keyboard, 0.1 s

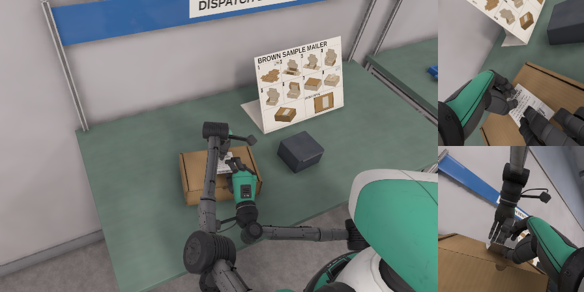R 89 838 657, -27 41 87, 7 -90 44, 27, tips 16 26 125, 24 67 126, 6 67 125, -10 40 66, -22 39 59. L 70 857 733, -1 100 -6, -21 -6 -98, 11, tips 15 -34 124, 21 -60 126, 4 -60 126, -13 -59 122, -28 -61 109. Base. Camera 1834, 5 74 67, 100 -7 0

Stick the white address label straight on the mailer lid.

R> s2 x1 L> z4 index -1 0 0 middle 0 1 -1
